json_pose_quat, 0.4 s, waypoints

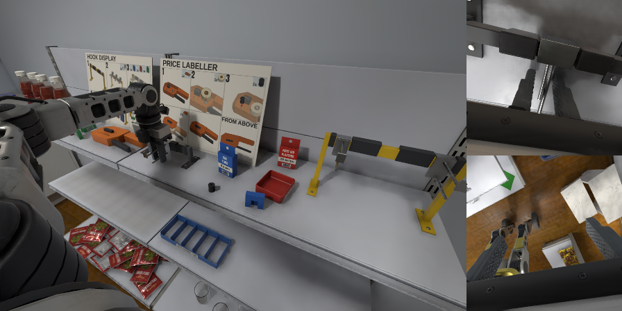R 389 -384 244, 0 0 -100, 0 -100 0, 110. L 373 610 20, 3 1 -100, 21 -98 -1, 25. Base. Head 41 32. Camera 108 58 378, 64 55 -53, 65 -76 0
{"right": {"position": [0.389, -0.384, 0.244], "rotation": [0.000, -1.000, 0.000, 0.000], "gripper": 0.110}, "left": {"position": [0.373, 0.610, 0.020], "rotation": [0.004, -0.994, -0.106, -0.015], "gripper": 0.025}, "base": [0.000, 0.000, 0.000], "head": [0.707, 0.560]}

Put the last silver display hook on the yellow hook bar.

{"left": {"position": [0.374, 0.611, 0.025], "gripper": 0.000}}
